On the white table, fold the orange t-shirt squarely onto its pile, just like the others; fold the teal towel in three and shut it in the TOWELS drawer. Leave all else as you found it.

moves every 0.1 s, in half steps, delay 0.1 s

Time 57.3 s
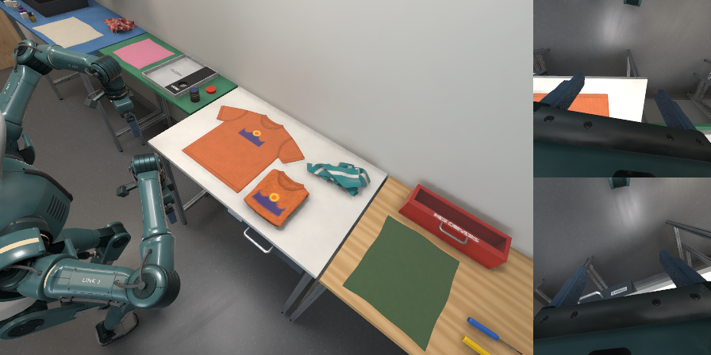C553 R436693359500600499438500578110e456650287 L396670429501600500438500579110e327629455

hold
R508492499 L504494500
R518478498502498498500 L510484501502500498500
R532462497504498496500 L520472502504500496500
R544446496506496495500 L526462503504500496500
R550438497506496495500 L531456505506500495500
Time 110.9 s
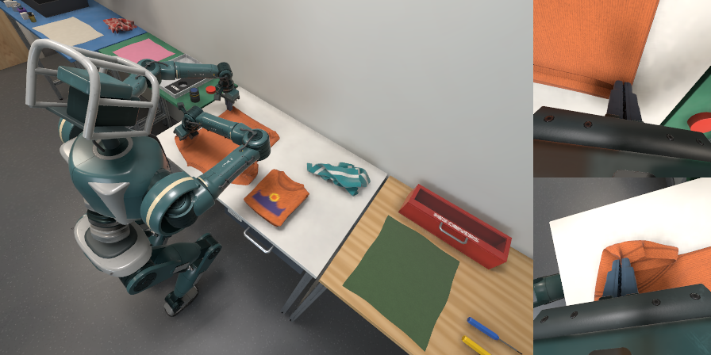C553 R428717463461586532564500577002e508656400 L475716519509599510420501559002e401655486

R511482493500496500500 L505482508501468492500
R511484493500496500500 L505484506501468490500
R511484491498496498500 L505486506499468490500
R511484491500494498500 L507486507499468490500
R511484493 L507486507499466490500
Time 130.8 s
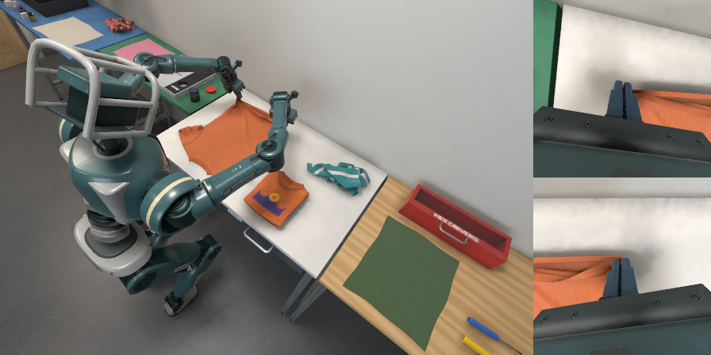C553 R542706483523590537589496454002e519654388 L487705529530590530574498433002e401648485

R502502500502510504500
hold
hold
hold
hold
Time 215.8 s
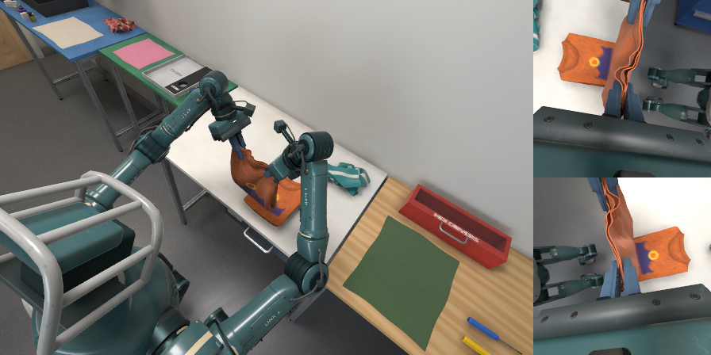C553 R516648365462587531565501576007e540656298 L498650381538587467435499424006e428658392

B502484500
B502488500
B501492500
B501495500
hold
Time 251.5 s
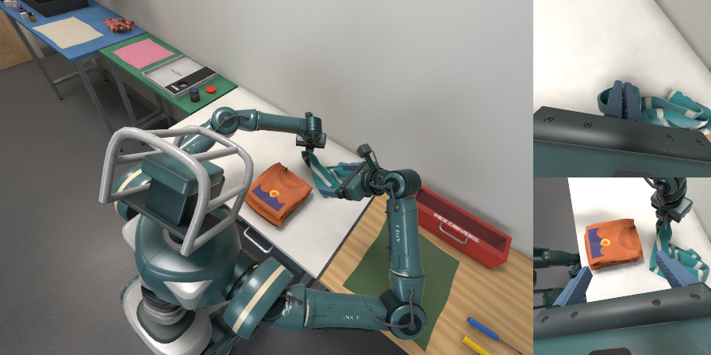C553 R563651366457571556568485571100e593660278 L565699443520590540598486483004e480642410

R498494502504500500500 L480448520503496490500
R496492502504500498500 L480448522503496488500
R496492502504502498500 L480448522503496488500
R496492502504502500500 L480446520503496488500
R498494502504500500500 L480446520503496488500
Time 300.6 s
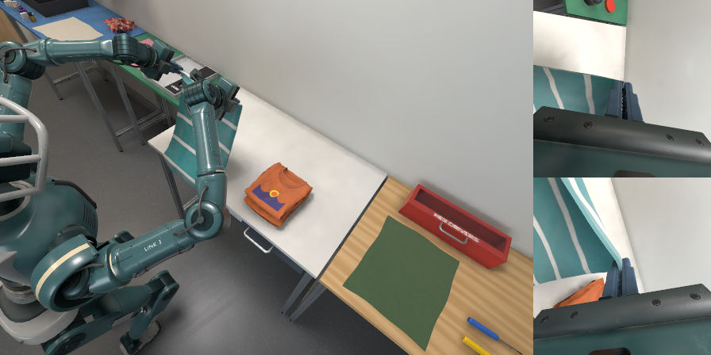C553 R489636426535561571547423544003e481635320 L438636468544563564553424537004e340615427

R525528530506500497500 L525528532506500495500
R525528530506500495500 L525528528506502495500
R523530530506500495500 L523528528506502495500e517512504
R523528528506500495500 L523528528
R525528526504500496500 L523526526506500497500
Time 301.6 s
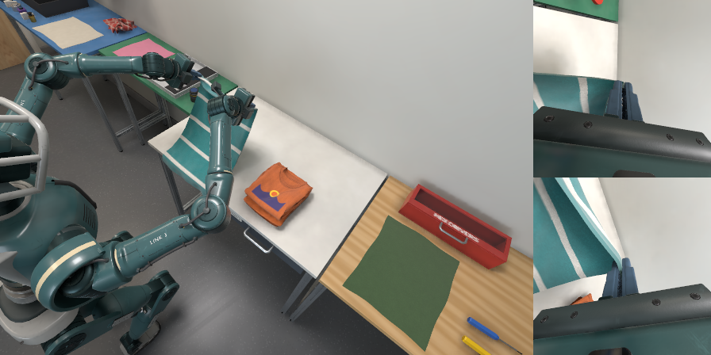C553 R502651441540554575543417537003e481645329 L450651484548555568549419532004e351624431

R520526522504500496500 L518524522
R518524522506500495500 L518524522504500496500
R518526522 L518526522506500495500
R518526520504500498500 L518526520
R516526521504502496500 L516526521504500498500
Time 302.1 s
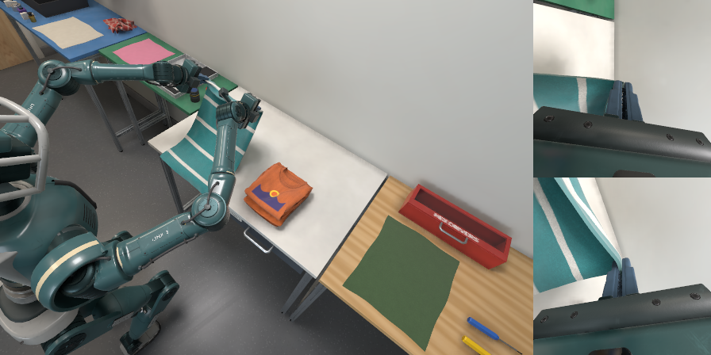C553 R508658448541550576541415534003e480649333 L456658490550551570546416528004e356630432

R516528521504502496500 L516524519504500496500
R516526519504500498500 L516524519504500496500
R516526517504500498500 L516526519504500498500
R513522515504500498500 L513522515504500498500
R509516511504500498500 L509516509
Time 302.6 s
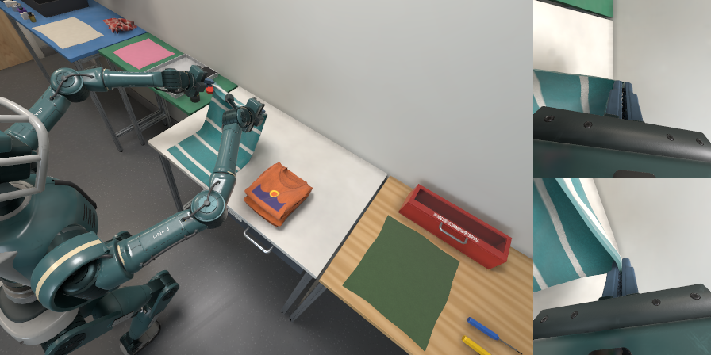C553 R512666453542547578539413531003e478654337 L460665495551548571544414526004e361636432

R504508504 L503506506
L500502502502500498500
hold
hold
hold
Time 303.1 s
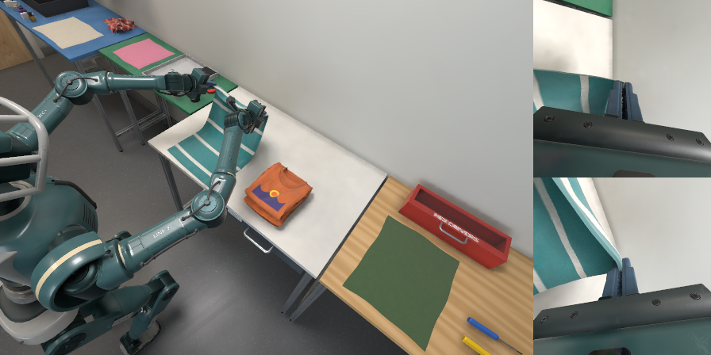C553 R513668454543545578538412530003e478655338 L461667497552546572543413525004e362638432

hold
L500498502
R502498502
L502498500
R500498500
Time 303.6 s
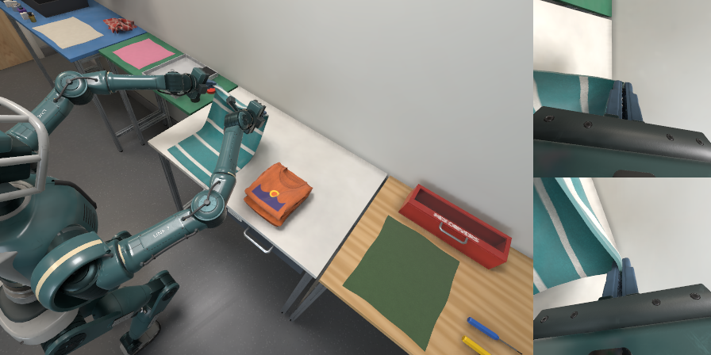C553 R513668454543545578538413530003e477655338 L461667497552546572543413525004e362638432

hold
hold
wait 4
R502506502 L502506504
R502514504 L507514507
R505522506 L511522511
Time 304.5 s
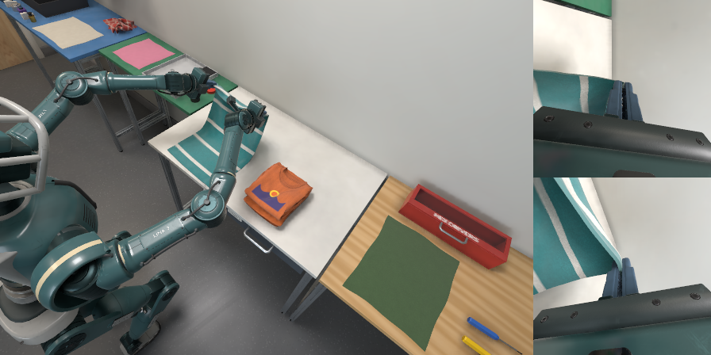C553 R514668454543545578538413530003e477655338 L461667497552546572543413525004e363638432

R505526506500502500500 L511526513500502500500
R504528504498502502500 L511528511
R502528504 L511526509
R502528502500500502500 L509526507500500500500
R502528502500500502500 L507528507
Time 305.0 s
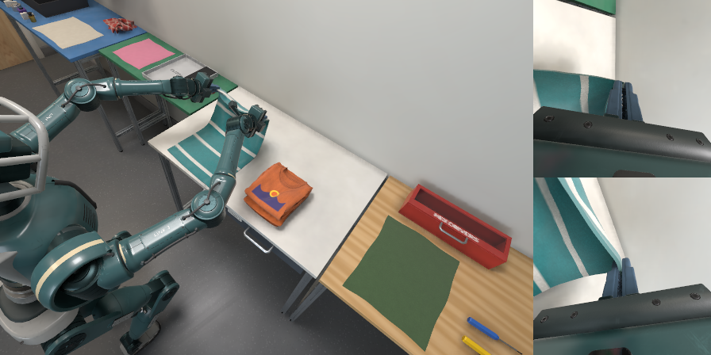C553 R515675456543547577539413530003e477658340 L464675500552547571544414525004e367644431

R502526502498500502500 L507528505498500500500
R502526502 L505526506498500502500
R502528500498500502500 L502526504
R500528500498500502500 L502526502498500500500
R498526498496500502500 L500528500496500502500
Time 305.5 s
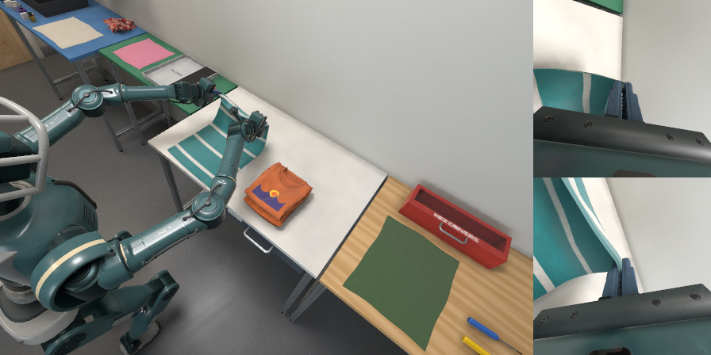C553 R515683456542549577541415532003e476662340 L466682502551549571545415526004e370649431

R498526496496500502500 L498526498
R495526492496500504500 L497526494496500504500
R491528489494500505500 L495528492494500505500
R489528487492500505500 L493528491492500505500
R487526485493498507500 L489528491493500507500e498496500
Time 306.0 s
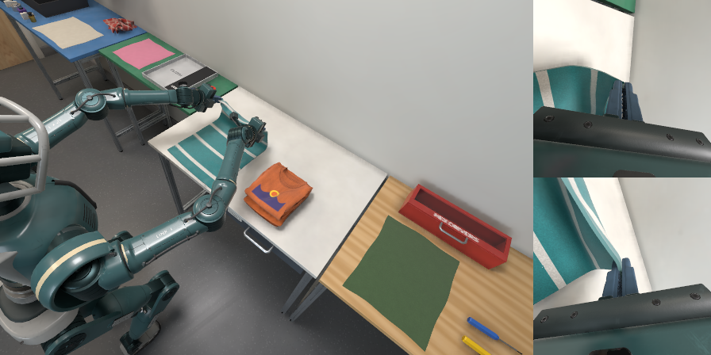C553 R514690454540553575544417535003e477664340 L465690501550553568548417530004e370652431

R486526483493498507500 L489526491493500507500e500498502
R486526481493500507500 L491524489493500507500
R486526483493500507500 L491526489491500507500
R487528485490498505500 L491526489493500507500
R487528485492498505500 L489526489493498507500
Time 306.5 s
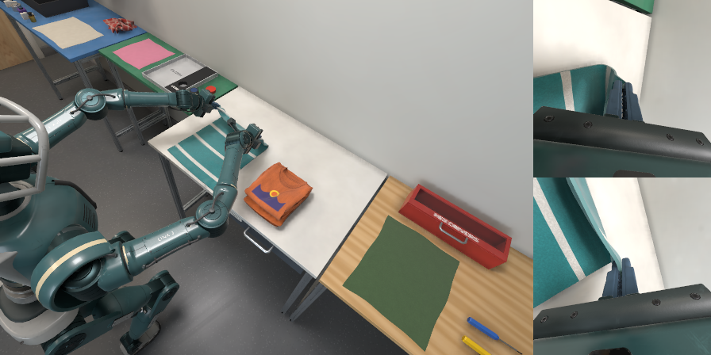C553 R510697450536560571548422541003e479666336 L463697498547561564552422536004e369653432

R487526485493500507500 L489526489493498507500
R488524483493500507500 L489524487493500507500
R487524485492500505500 L489524487493500507500
R487524485492500505500 L489522489492498505500
R486524483493500507500 L489524487492498505500
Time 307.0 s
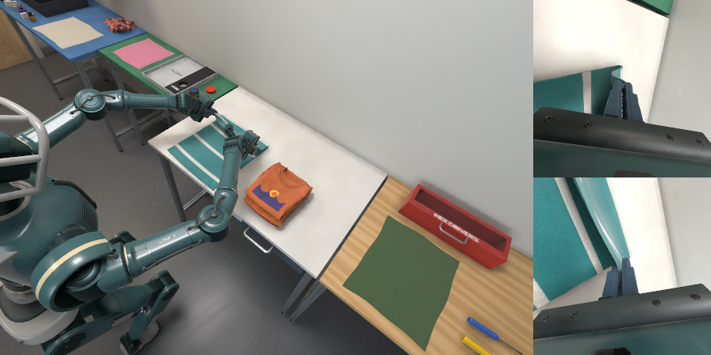C553 R507705446533566567551428546003e480667334 L460704495543567560556428541004e368654433

R488524483493500507500 L488522485491500507500
R486524483492500505500 L487522485491500507500
R484524483494500505500 L487522485492498505500
R487522485495500507500e503500494 L487520485492498505500
R491518487494500505500e503496494 L489516487494498505500
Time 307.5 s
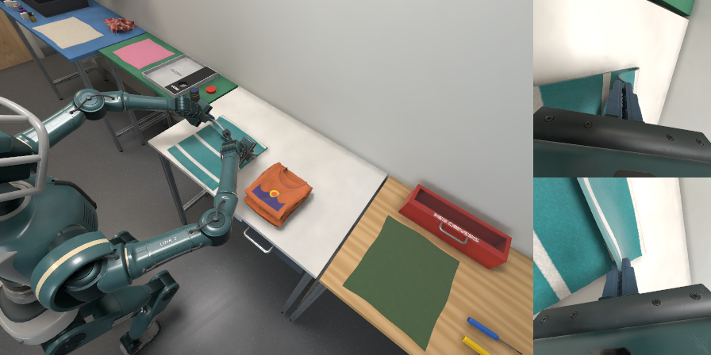C553 R503711441530572563555433550003e482669331 L457710491539574556559434546004e367655434

R491512489494500503500 L491514491494500505500
R493508495 L495508494496500502500
hold
R500500500
hold
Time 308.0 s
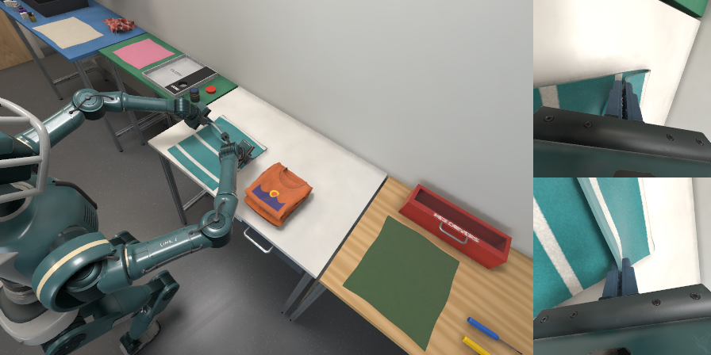C553 R501714439528575560556436553003e482669331 L455713489536576553560437549004e366655434

hold
hold
hold
L500502500
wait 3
R500504500 L498502496
R500506500 L495504492
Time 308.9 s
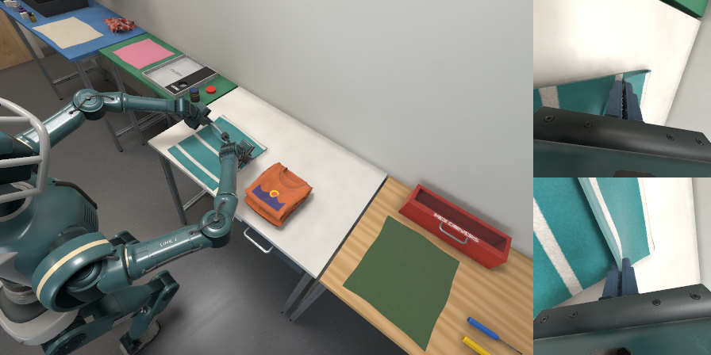C553 R501714439528575560556436552003e482669331 L455713489536576553560437549004e366655434

R500510500498500500500 L491508491
R500510500 L489510489
R500510500 L489508491
R500508500498502500500 L493506493e494492503
Le500494500
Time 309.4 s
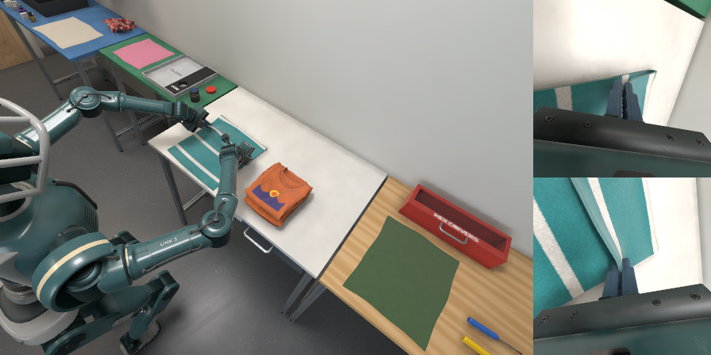C553 R501717439528575560556437553003e482670331 L453715486537576553560437549004e363654436

hold
hold
R500500500
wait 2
R500502500 L500502498
R500504500 L500504498
R500506500
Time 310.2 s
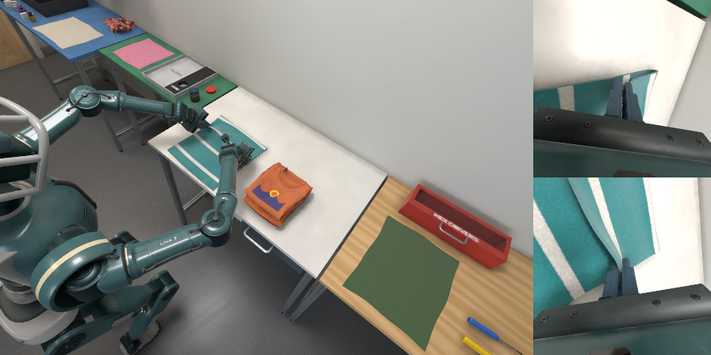C553 R501717439529575559557437553003e482669332 L452715486537576553560437549004e363653436

L500504500
R500504500
R500504500 L500504500
R500504500 L498504500
R498506496 L495502494
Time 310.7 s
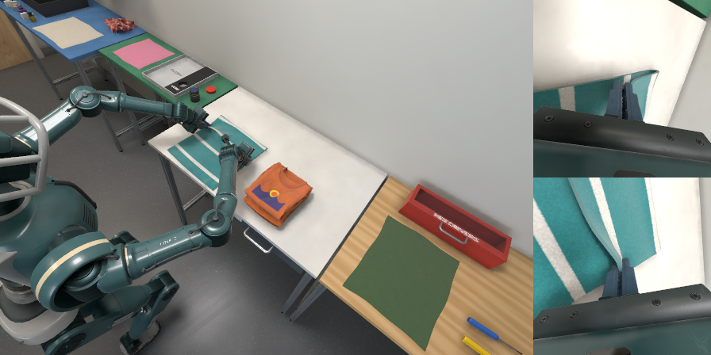C553 R501718439529575559557437553003e482670332 L452716486537576553560437549004e363654436

R493506493 L491502489
R491504489 L489502487
R491504489 L489502487
R491506489 L489502487
R493506489 L489504487
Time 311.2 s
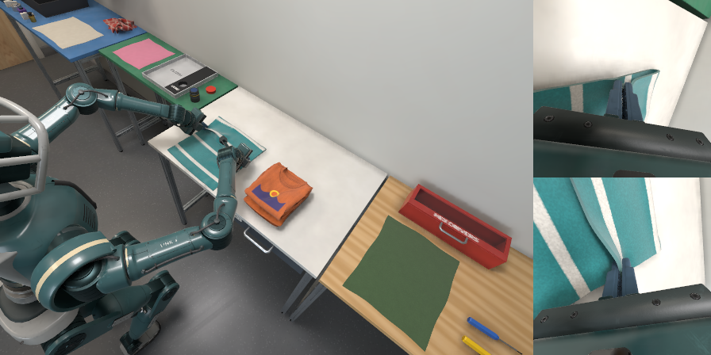C553 R499718437529575560556436553003e483670330 L450716483537576554560437549004e361652437

R493504489 L489504489
R491506489 L491502487
R491506489 L491502487
R491506489 L489502487
R493506489 L489502487498498502500
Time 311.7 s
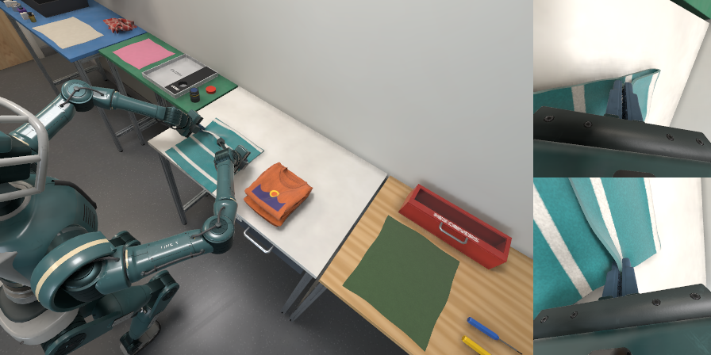C553 R497718434529575560556436552003e484670327 L447716479537576554560436549004e358650438

R493506489 L489504487
R491506489 L491504487
R491506489 L489502489
R491506489 L489502487
R493506491 L491502489
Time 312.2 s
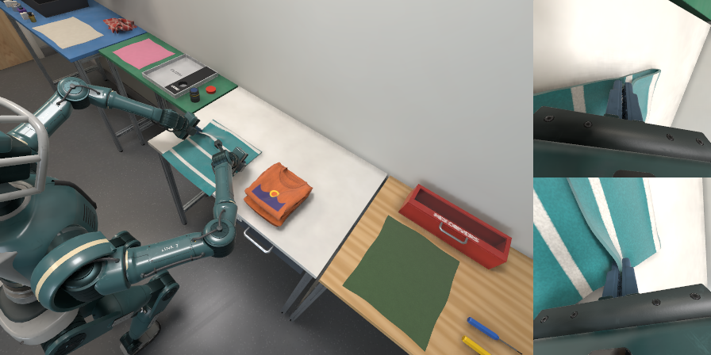C553 R495718432529575560556436552003e485670324 L444716476536576554560437549004e355648439

R495506494 L495504492
hold
hold
L500502500
hold
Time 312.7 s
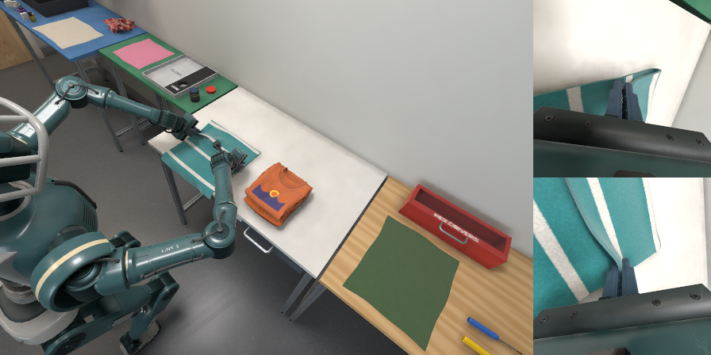C553 R494718431529575560556436553003e485670323 L443716474536576554560437549004e354648439

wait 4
R500502498498500502510 L500500500500502500510
R500498498498498502511 L500496500500502500514e494508505
R498496500 L500494500
R498496500498500502506 L500494502498500500510
R500494500 L500492502
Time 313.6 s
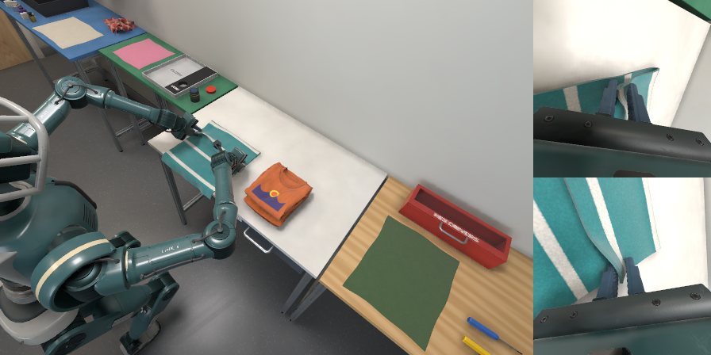C553 R494717431528575559556437553014e485669323 L443715474537576554560437549017e353648440

R500496500 L498492500500500500507
R500494498 L498490498
R496494496502500498504 L498492498
R493494493504500498500 L498492496
R493494491504500498500 L495490494502500498500
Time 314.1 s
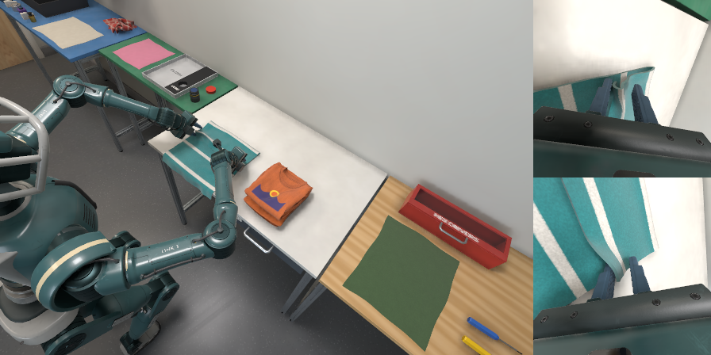C553 R494716430528575559556437553023e486668323 L443713474537576553560437549032e352647440

R493494491504500496500 L493488493
R491492489 L493488491502500498500e486500505
R488490485504502498500 L491490487502500496500e481506508
R486488483506502497500 L487490485501502494500e475502508
R486488483504500496500 L484486483501502494500e471500509
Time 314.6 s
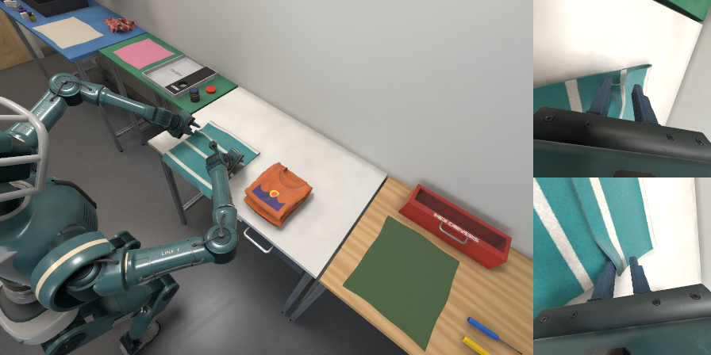C553 R491714427531572562555434551023e487668319 L441710472538575554559435548032e348647441

R486486481504500496500 L484486481501502494500
R484486479504500498500 L482490480501502494500e469506509
R484486477504500498500 L482486480501502492500e465516511
R484482479504500496500 L482486480501502492500
R486482481504500496500 L482486482501502492500e469510507
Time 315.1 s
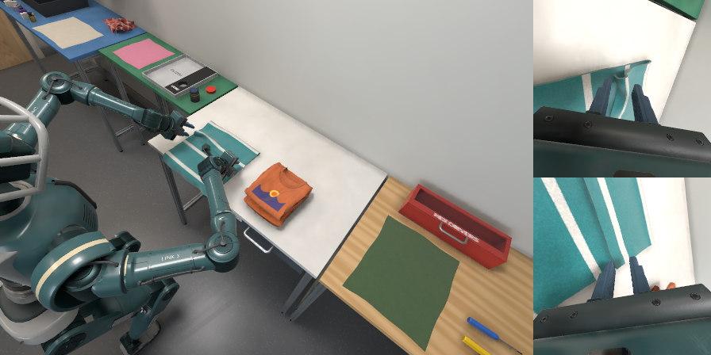C553 R487710421533569565553430548023e489667313 L436706467545571555555430546032e340648444

R488480481506500497500 L482482482499502492500e467516507
R488478479504502498500 L480482482499502492500e465516507
R488476479504502498500 L480480482501504492500e466514505
R488476479504500498500 L480480482501504490500e462520506
R488476479504500496500 L478480482499504490500e462516504
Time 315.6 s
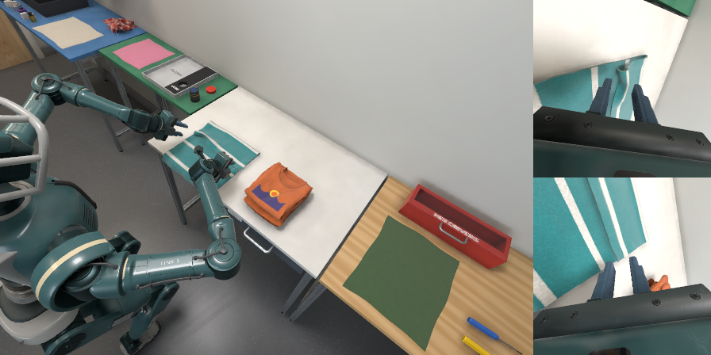C553 R483704416536565567551426544023e490666308 L431701461551567554550426544032e330652445

R488472479504500496500 L478476482499504490500e462514502
R490472479504500498500 L478476480499504490500e462520502
R490472481504500498500 L478478482499502490500e464518501
R493482489 L487484491e480504500
R498496496
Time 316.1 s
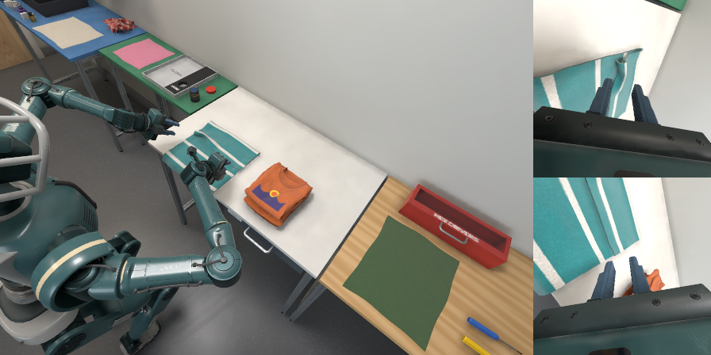C553 R480696410538561570548423541023e490663303 L425695456559561552544421542032e320656446

R502502500
hold
hold
L502504496500504500500
L503510488498508502500
